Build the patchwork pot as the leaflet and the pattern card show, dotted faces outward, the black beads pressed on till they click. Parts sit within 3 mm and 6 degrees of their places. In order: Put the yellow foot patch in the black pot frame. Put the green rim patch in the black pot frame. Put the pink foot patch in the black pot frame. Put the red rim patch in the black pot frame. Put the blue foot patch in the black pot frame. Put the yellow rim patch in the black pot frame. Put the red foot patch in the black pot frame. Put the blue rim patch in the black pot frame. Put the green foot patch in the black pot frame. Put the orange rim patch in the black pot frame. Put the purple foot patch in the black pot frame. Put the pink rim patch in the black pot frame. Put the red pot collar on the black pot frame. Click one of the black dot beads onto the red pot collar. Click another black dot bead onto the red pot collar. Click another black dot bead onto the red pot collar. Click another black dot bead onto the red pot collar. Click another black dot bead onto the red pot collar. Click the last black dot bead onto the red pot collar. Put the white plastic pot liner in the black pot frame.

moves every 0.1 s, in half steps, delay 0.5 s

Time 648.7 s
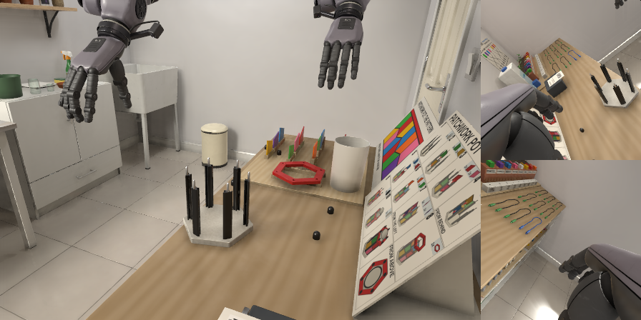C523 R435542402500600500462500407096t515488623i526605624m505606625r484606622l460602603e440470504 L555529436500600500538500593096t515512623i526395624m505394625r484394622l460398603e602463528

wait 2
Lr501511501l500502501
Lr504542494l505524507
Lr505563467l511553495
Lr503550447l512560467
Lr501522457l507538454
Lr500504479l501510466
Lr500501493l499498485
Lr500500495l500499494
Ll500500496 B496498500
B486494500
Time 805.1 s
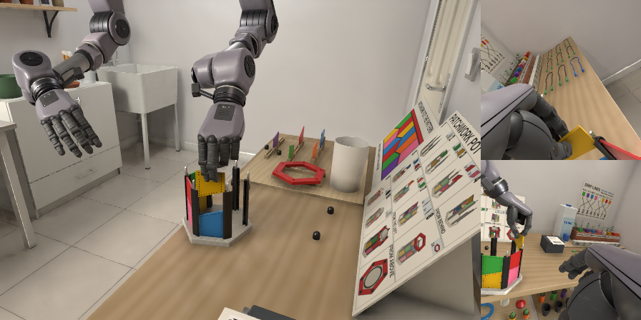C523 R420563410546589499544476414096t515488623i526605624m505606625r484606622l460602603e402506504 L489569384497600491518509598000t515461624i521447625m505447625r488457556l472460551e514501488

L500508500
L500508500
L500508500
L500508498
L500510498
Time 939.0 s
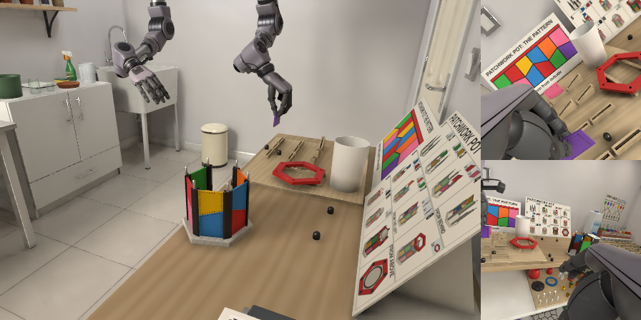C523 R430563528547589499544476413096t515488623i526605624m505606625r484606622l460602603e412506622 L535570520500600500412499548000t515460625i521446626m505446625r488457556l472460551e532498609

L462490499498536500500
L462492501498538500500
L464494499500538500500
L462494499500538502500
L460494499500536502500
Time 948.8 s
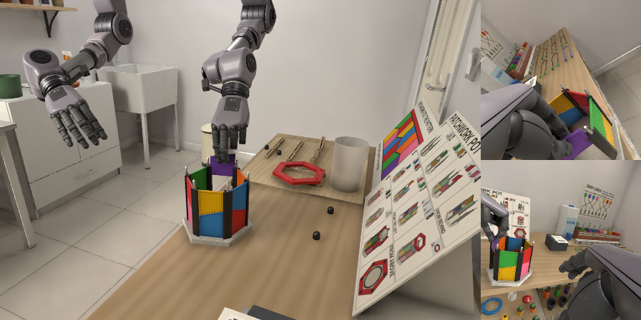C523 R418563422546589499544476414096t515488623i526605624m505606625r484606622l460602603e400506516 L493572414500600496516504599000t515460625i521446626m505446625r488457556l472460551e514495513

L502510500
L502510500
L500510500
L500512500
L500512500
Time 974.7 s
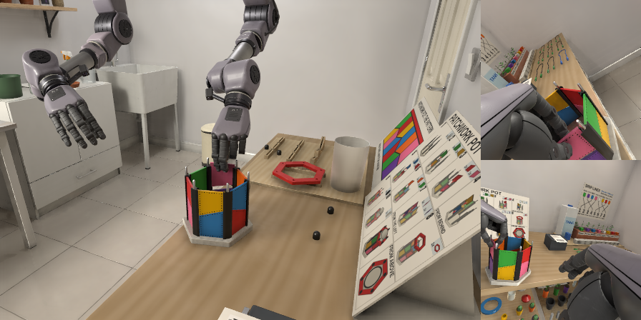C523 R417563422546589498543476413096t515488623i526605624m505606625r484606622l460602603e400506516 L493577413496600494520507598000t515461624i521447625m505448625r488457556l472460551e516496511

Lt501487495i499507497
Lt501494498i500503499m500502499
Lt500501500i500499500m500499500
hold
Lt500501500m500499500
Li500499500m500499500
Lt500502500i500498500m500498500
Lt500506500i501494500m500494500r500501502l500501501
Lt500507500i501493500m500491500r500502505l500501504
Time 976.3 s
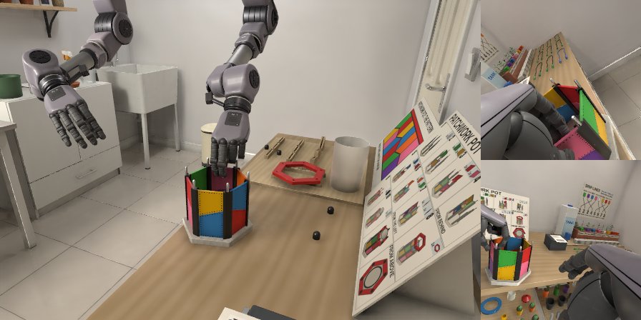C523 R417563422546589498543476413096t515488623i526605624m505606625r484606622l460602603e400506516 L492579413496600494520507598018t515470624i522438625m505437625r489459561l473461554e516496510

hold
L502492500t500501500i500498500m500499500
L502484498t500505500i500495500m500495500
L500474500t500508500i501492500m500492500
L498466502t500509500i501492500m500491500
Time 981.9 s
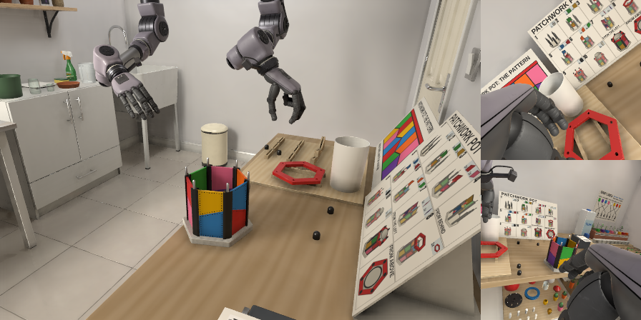C523 R433563479546589498543476413096t515488623i526605624m505606625r484606622l460602603e416506574 L533562468499600500408499539038t515479625i523427626m505427625r489460566l473462559e530501556

L500516500
L500524500
L500530498
L500536498
L500538500
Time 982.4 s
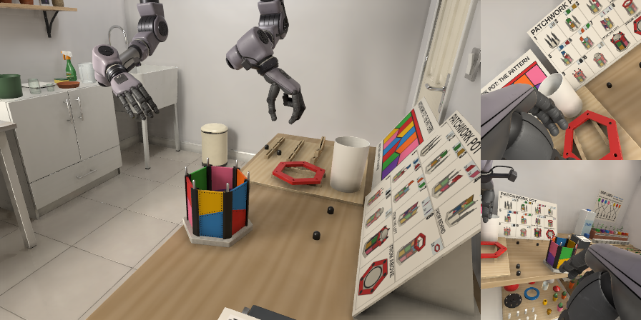C523 R433563480546589498543476413096t515488623i526605624m505606625r484606622l460602603e416506573 L533562468499600500408499539038t515479625i523427626m505427625r489460566l473462559e530501556

L502542500
L502540498
L500540498
L498540500
L498540500
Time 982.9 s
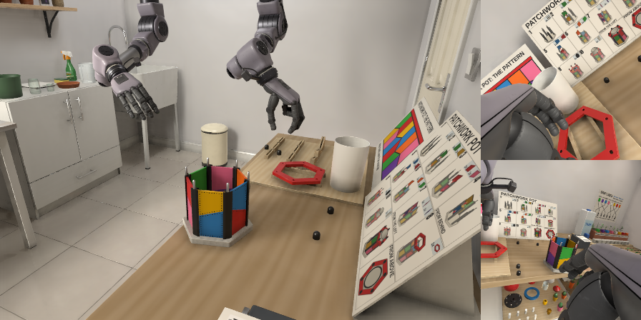C523 R433563480546589498543476413096t515488623i526605624m505606625r484606622l460602603e416506574 L533571468499600500408499539038t515479625i523427626m505427625r489460566l473462559e529502554

L500542498
L500542498
L500542500
L500540500
L500540500
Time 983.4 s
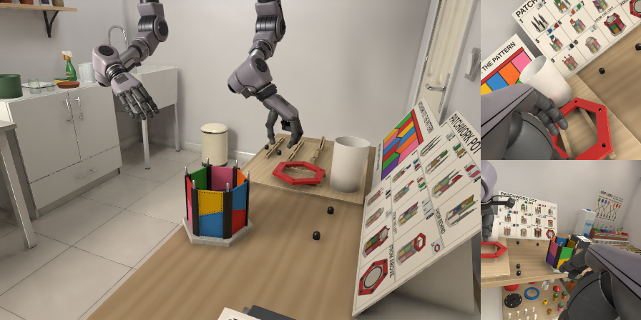C523 R433563480546589498543476413096t515488623i526605624m505606625r484606622l460602603e416506574 L533581467499600500408499539038t515479625i523427626m505427625r489460566l473462559e527503551

L500536500
L500534500
L500526500
L498518500
hold
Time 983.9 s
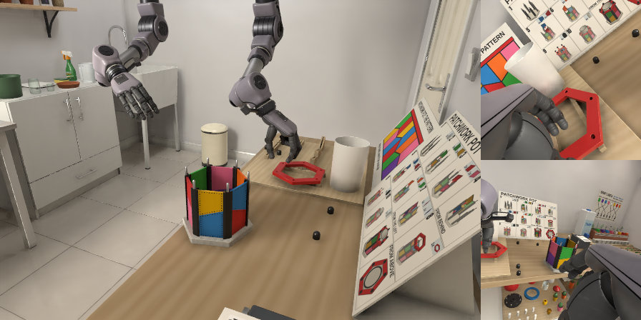C523 R433563480546589498543476413096t515488623i526605624m505606625r484606622l460602603e416506574 L533594467499600500408499539038t515479625i523427626m505427625r489460566l473462559e524505546

L500502500
hold
hold
hold
hold
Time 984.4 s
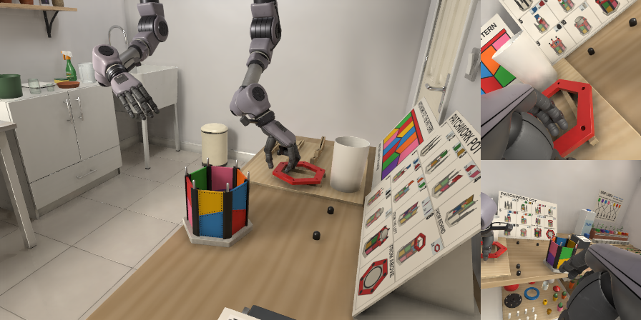C523 R433563480546589498543476413096t515488623i526605624m505606625r484606622l460602603e416506574 L533600467499600500408499539038t515479625i523427626m505427625r489460566l473462559e522505542

L500500498
hold
L500500498
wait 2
Lt500494500i500504500m500503500
Lt500493500i499506500m500505500
Lt500493500m500505500
Lt500494500i499506500m500505500
Lt500495500i499506500m500505500
Lt500495500i499506500m500505500
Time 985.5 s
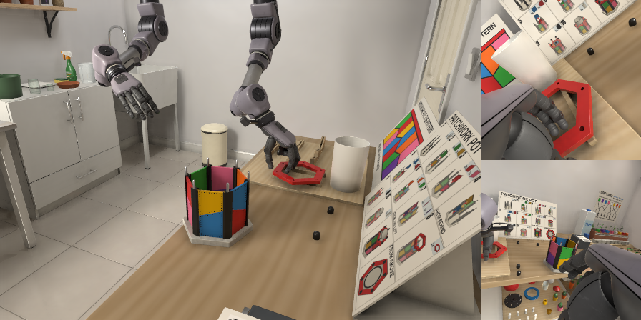C523 R433563480546589498543476413096t515488623i526605624m505606625r484606622l460602603e416506574 L533600467499600500408499539037t515479625i523427626m505427625r489460566l473462559e522505542

Lt500499499i500502499m500505500
Li500501499m500505500
Lt501487496i499508498m500504498r500500499l500500499
Lt503476492i499512497m500507496r500500497l500500497
Lt504468488i499516495m500511494
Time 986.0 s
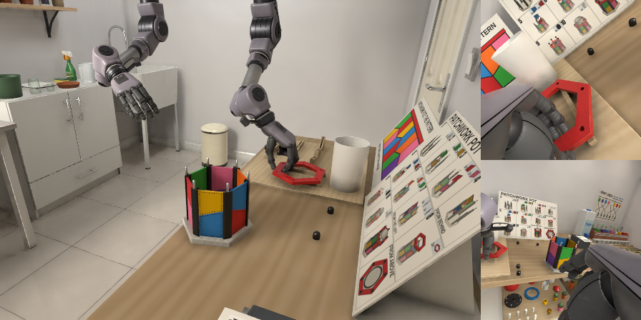C523 R433563480546589498543476413096t515488623i526605624m505606625r484606622l460602603e416506574 L533600467499600500408499539020t515470625i522436626m505435625r489460566l473462559e522505542

Lr500500497
Lm500512494r500500497l500500498
Ll500500498
Lr500500497l500500498
L500498500m500512495l500499498
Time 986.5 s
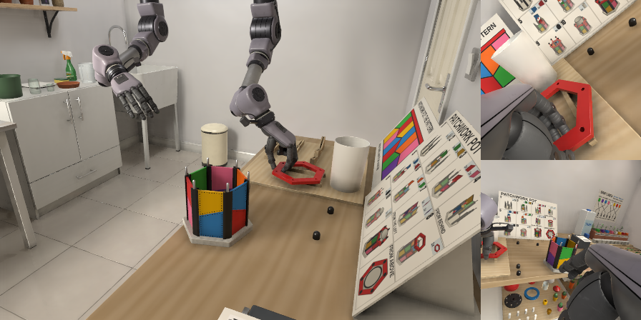C523 R433563480546589498543476413096t515488623i526605624m505606625r484606622l460602603e416506574 L533600467499600500408499539017t514469624i522438626m505437625r489460564l473462557e522505542

L500494500r500499497l500499498
L500488500
L500484498i499517494r500499498l500499498
L500480498
L500478502
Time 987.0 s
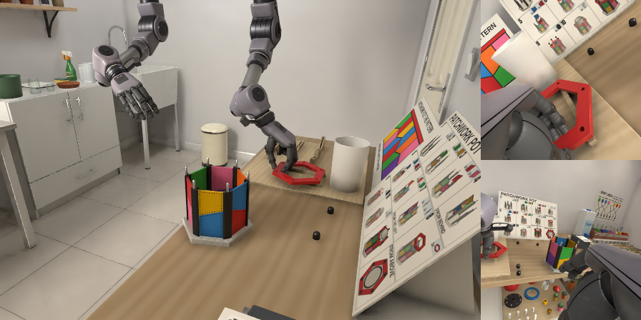C523 R433563480546589498543476413096t515488623i526605624m505606625r484606622l460602603e416506574 L533600467499600500408499539016t514468624i522438626m505437625r489460560l473462555e522505542

L500476502m500513494r500499499l500499499
L500474500
L500472500
L498474500
L498478500
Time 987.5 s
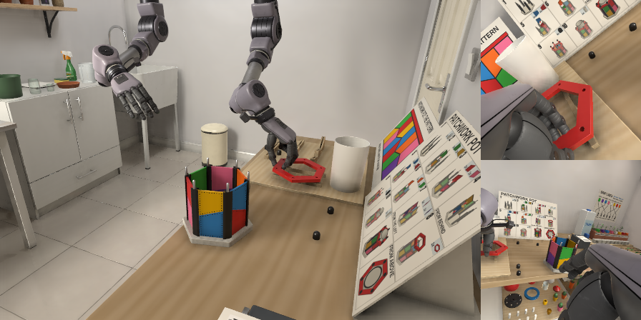C523 R433563480546589498543476413096t515488623i526605624m505606625r484606622l460602603e416506574 L533597466499600500408499539016t514468624i522437626m505437625r488458557l472461552e523505544

L500478500
L500482502
L500486500
L496488500500502498500
L496484500500508498500
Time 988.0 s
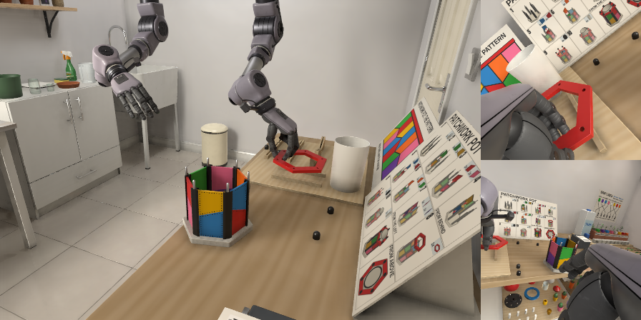C523 R433563480547589498543476413096t515488623i526605624m505606625r484606622l460602603e416506574 L533590467499600500408499539016t514468624i522437626m505437625r488458556l472460551e525504547

L494480503500516500500
L496478502500522500500
L496478502500526500500
L494476501498528500500
L492478501498526500500
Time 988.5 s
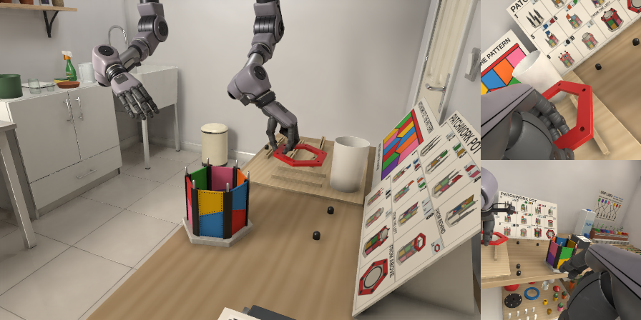C523 R433563480546589498543476413096t515488623i526605624m505606625r484606622l460602603e416506574 L532585467500600500408500540016t514468624i522437626m505437625r488458556l472460551e525503550

L488480503500526500500
L484482503500526500500
L482482506500526500500t505472489
L482484504500526500500
L480486504500528500500
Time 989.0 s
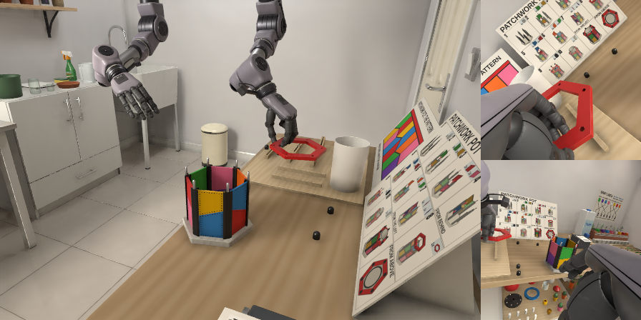C523 R433563480547589498543476413096t515488623i526605624m505606625r484606622l460602603e416506574 L531578467500600500420500560016t514468624i522437626m505437625r488458556l472460551e529501557

L478486502500528500500
L478488504500528500500
L478488502500526500500
L478488502500526500500
L478490502500526502500
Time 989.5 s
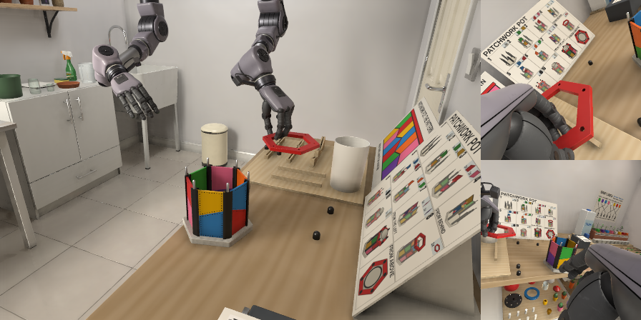C523 R433563480546589498543476413096t515488623i526605624m505606625r484606622l460602603e416506574 L527574468500600500435500576016t514468624i522437626m505437625r488458556l472460551e530499562

L478492504500526502500
L478490504498526500500
L476488504500528500500
L478490504500528500500
L480488502500526500500
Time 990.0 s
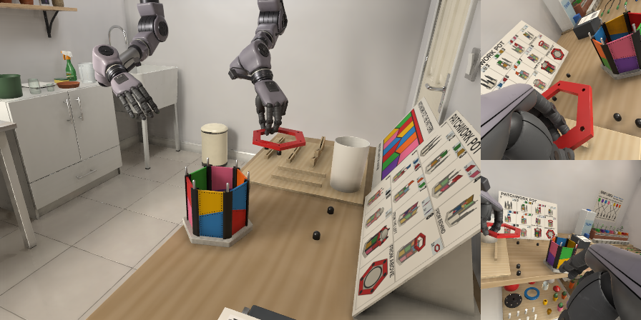C523 R433563480546589498543476413096t515488623i526605624m505606625r484606622l460602603e416506574 L521571469501600501457500590016t515468624i522437626m505437625r488458556l472460551e530497566

L480488504500526500500
L478488502500528502500
L478490504500526502500
L480490504500522500500
L482492504500518500500
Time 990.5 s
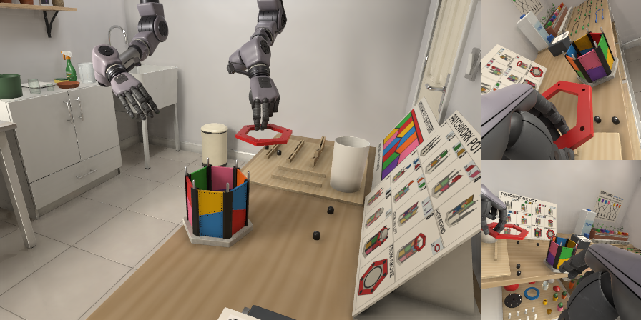C523 R433563480546589498543476413096t515488623i526605624m505606625r484606622l460602603e416506574 L515568470501600500482500598016t515468624i522437626m505437625r488458556l472460551e529496569

L488494501500514500500
L494496501500510500500
L498498500
hold
L500500500500500502500
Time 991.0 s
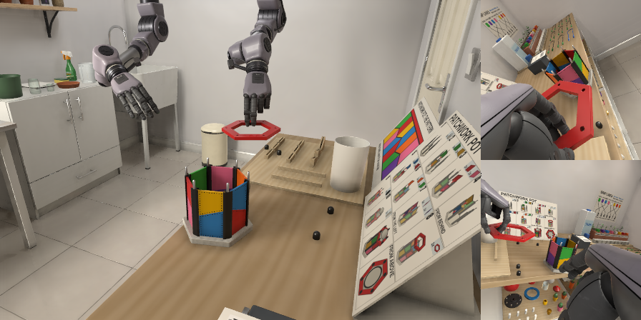C523 R433563480546589498543476413096t515488623i526605624m505606625r484606622l460602603e416506574 L509565471501600500506500600016t515468624i522437626m505437625r488458556l472460551e529495571

hold
hold
B504500500
B513502500
B526504500
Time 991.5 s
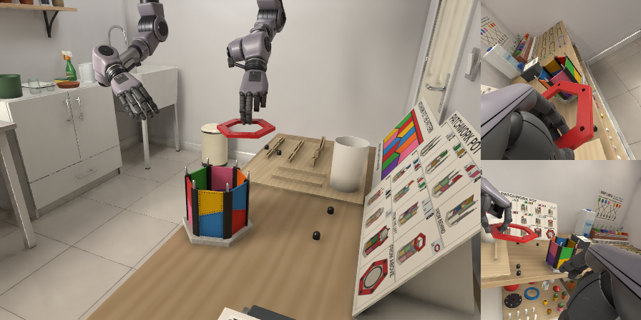C523 R433563480546589498543476413096t515488623i526605624m505606625r484606622l460602603e416506574 L507564471501600500513500599016t515468624i522437626m505437625r488458556l472460551e529495571

B538505501
B548506501
B556507501
B560508501
B562508501
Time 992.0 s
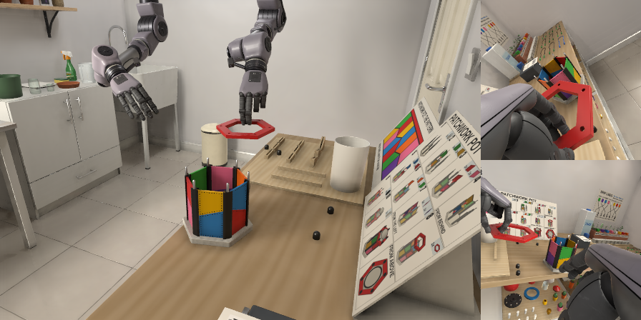C523 R433564478546589498543476413096t515488623i526605624m505606625r484606622l460602603e416506572 L507564470500600501513499599016t515468624i522437626m505437625r488458556l472460551e529495569

B559508501
B555508501
B545506500
B536505500
B524503500
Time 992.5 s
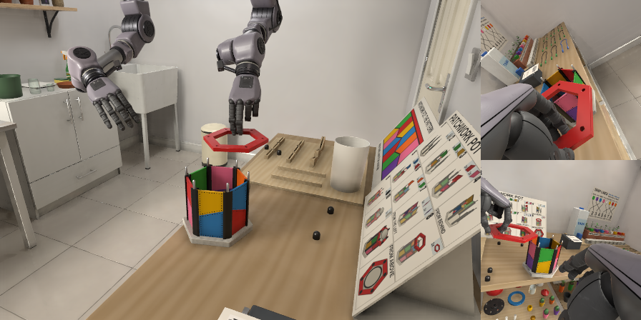C523 R426563451546589498543476413096t515488623i526605624m505606625r484606622l460602603e408506545 L500564443500600500513500599016t515468624i522437626m505437625r488458556l472460551e522495543

B511501500
hold
hold
hold
hold
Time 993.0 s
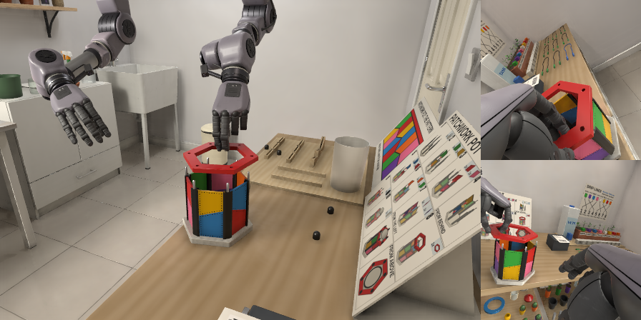C523 R418563423546589498544476413096t515488623i526605624m505606625r484606622l460602603e401506516 L492564414500600500513500599016t515468624i522437626m505437625r488458556l472460551e514495514

hold
hold
L500500500
L500504500
L500508502498500502500
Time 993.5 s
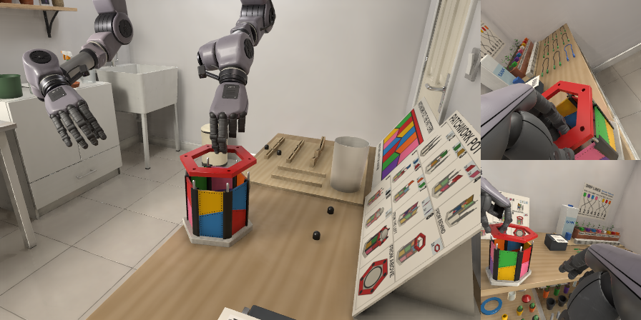C523 R418563422546589499544476413096t515488623i526605624m505606625r484606622l460602603e400506516 L492564414500600500513500599016t515468624i522437626m505437625r488458556l472460551e514495513

L498508502
L498508502498500502500
L498508502
L500508502498502502500
L500508502
L502508502498500502500
L500506500496500502500
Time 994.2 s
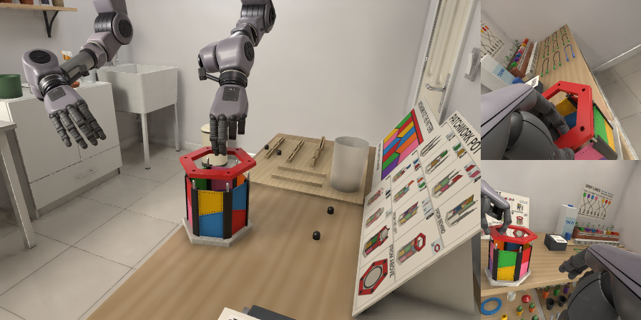C523 R418563422546589499544476413096t515488623i526605624m505606625r484606622l460602603e400506516 L492566414499600500513500599016t515468624i522437626m505437625r488458556l472460551e514495513

L500506500
hold
hold
hold
hold
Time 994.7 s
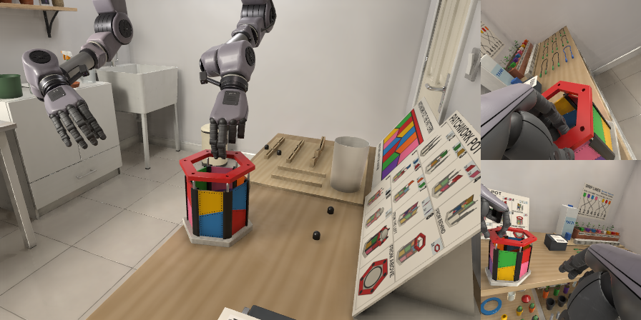C523 R418563422546589499544476413096t515488623i526605624m505606625r484606622l460602603e400506516 L492568414497600498513502599016t515468624i522437626m505437625r488458556l472460551e514494514

hold
L500500502
hold
L500500502
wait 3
L500500498
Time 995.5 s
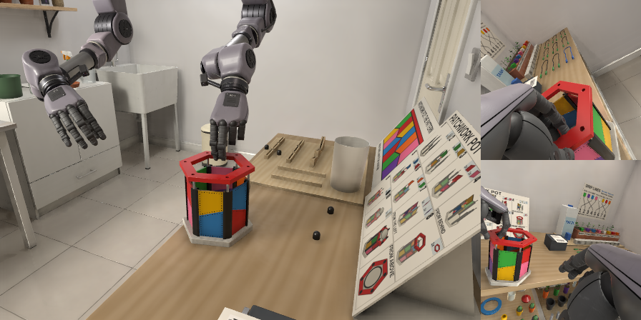C523 R418563422546589499544476413096t515488623i526605624m505606625r484606622l460602603e400506516 L492569414497600497514503599016t515468624i522437626m505437625r488458556l472460551e514494514

L502500496502500500500
L502502496
L502504498
L500508502
L500508502
L500506500
L500506500
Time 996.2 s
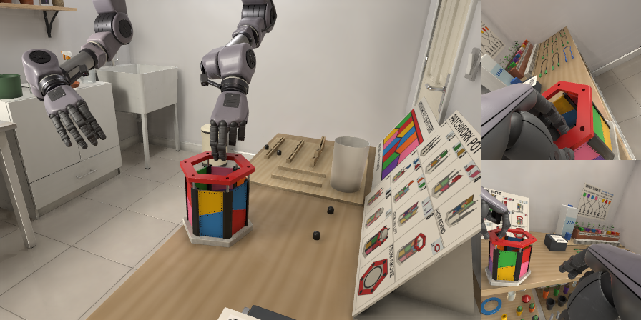C523 R418563422546589499544476413096t515488623i526605624m505606625r484606622l460602603e400506516 L492569414497600498513502599016t515468624i522437626m505437625r488458556l472460551e515494513

L500506500
L500506500
L500506500
L500506498
L500506498
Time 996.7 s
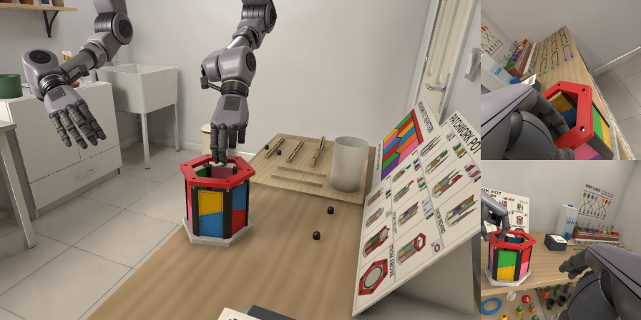C523 R418563422546589499544476413096t515488623i526605624m505606625r484606622l460602603e400506516 L492571414497600498514502599016t515468624i522437626m505437625r488458556l472460551e515495513

L500506500
L500506500
L500506500
hold
hold
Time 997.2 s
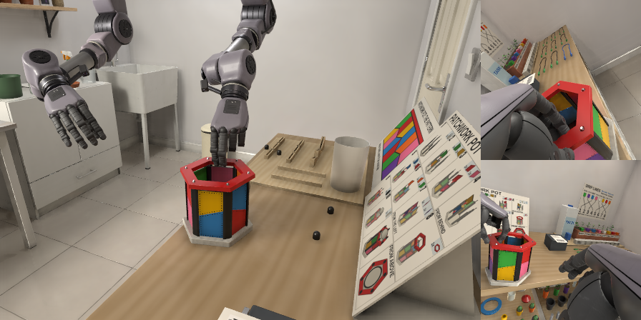C523 R418563422546589499544476413096t515488623i526605624m505606625r484606622l460602603e400506516 L492573414497600498513502599016t515468624i522437626m505437625r488458556l472460551e514495512

hold
Lt503483495i499511497m500508497
Lt500497499i500502499m500501499
Lt500501500i500499500m500499500
hold
Lt500500499i500499500m500499500
Lt500502500i500498500m500498500
Lt500505500i500495500m500496500
Lt500507500i501493499m500493500r500502505l500501504
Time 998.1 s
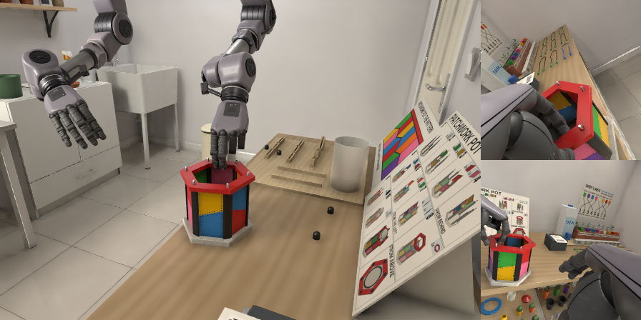C523 R418563422546589499544476413096t515488623i526605624m505606625r484606622l460602603e400506516 L492574414497600498514502599018t515469625i522437626m505436625r488458556l472460551e514496512

Lm500495500r500503506
Li500498500m500498500r500502507l500501504
Lr500500505l500501504
Lr500500504l500501504
Ll500501504
Ll500501502
hold
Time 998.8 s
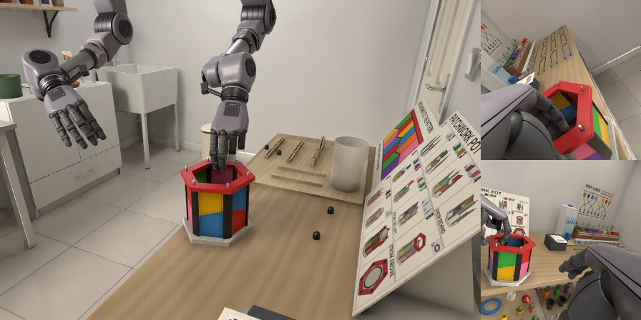C523 R418563422546589499544476413096t515488623i526605624m505606625r484606622l460602603e400506516 L492574414497600498514502599032t515476624i523430625m505430625r489460560l472461554e514496512

hold
L500494500
L500488500
L500482502
L502476502
L502474500
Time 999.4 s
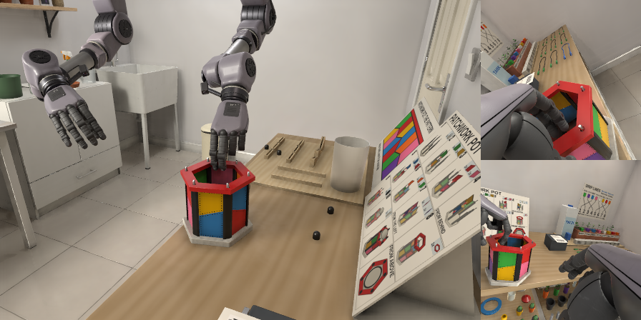C523 R418563422546589499544476413096t515488623i526605624m505606625r484606622l460602603e400506516 L492574414497600498513502599032t514477624i523430626m505430625r489460566l473462559e514496512

L500472500
L498472500500502500500
L500476504500504500500
L510482517500512500500
L519488535502520498500
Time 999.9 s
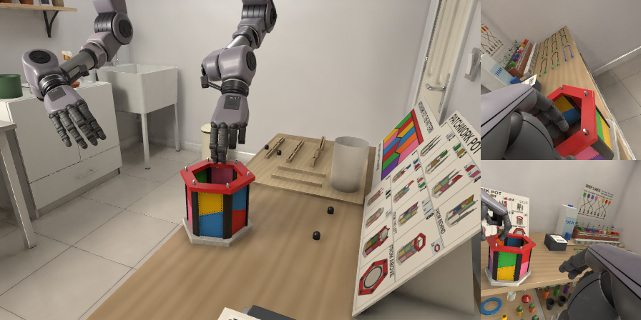C523 R418563422546589499544476413096t515488623i526605624m505606625r484606622l460602603e400506516 L492569414497600498513502599032t514477624i523430626m505430625r489460566l473462559e515495513

L526494548502526498500
L527500552500530500500
L527504554500530500500
L527504554502530500500
L527504554502530500500
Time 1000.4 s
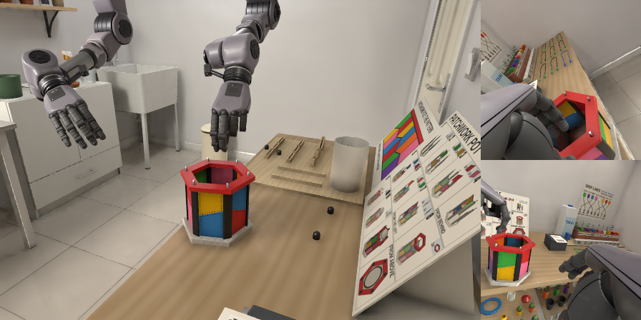C523 R418563422546589498544476413096t515488623i526605624m505606625r484606622l460602603e400506516 L493563417497600498520502598032t514477624i523430626m505430625r489460566l473462559e518492516

L527506554500530500500
L527510552500530498500
L526518548502530498500
L519532538502530500500
L513546529500530500500
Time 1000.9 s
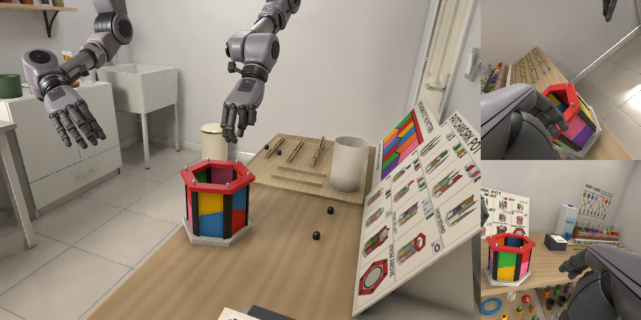C523 R418563422547589499544476413096t515488623i526605624m505606625r484606622l460602603e400506515 L501563431498600500546501589032t514477624i523430626m505430625r489460566l473462559e534481521

L508554517500528500500
L504556506502524500500
L502558502502514500500
L500558500500506500500
L500556502
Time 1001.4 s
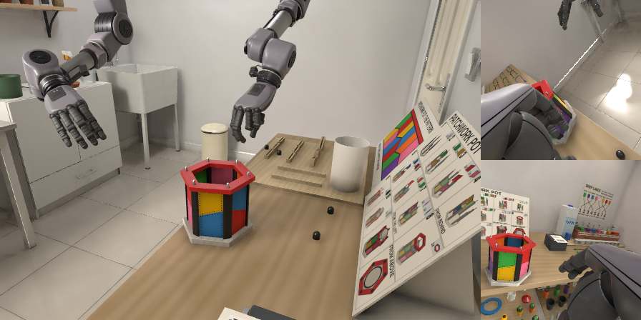C523 R418563422546589499544476413096t515488623i526605624m505606625r484606622l460602603e400506515 L507571445500600500572500570032t514477624i523430626m505430625r489460566l473462559e547472520

L500548502
L500538500
L502528500
L502514500
hold
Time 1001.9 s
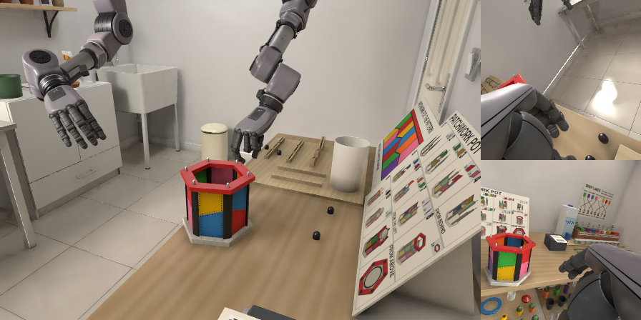C523 R418563422546589499544476413096t515488623i526605624m505606625r484606622l460602603e400506516 L508586446500600500579500561032t514477624i523430626m505430625r489460566l473462559e543480513

hold
Lt501499500i500503499m500501500
L500504500t501500500i500502499m500500501
L500510500t501493499i500505499m500503499r500500499
L500510500t500499500i500500501m500501500r500500501
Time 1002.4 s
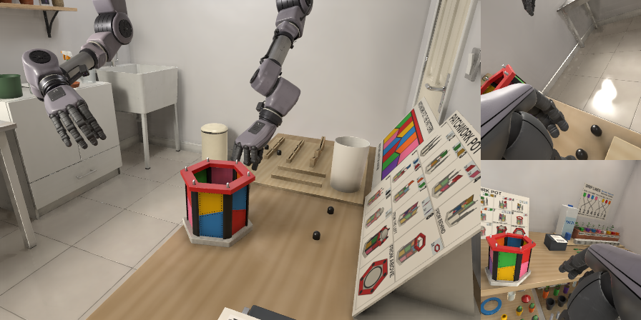C523 R418563422546589499544476413096t515488623i526605624m505606625r484606622l460602603e400506516 L508593446500600500579500561032t514477624i523430626m505430625r489460566l473462559e541484511

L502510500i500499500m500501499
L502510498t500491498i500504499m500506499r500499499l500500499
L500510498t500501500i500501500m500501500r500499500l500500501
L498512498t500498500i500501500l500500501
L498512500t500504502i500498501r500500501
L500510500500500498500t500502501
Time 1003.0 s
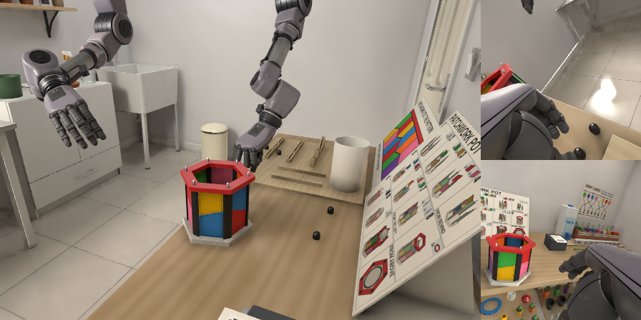C523 R418563422546589499544476413096t515488623i526605624m505606625r484606622l460602603e400506516 L508594446500600500579500561027t515474624i522433625m505432625r489460566l473462559e540485510

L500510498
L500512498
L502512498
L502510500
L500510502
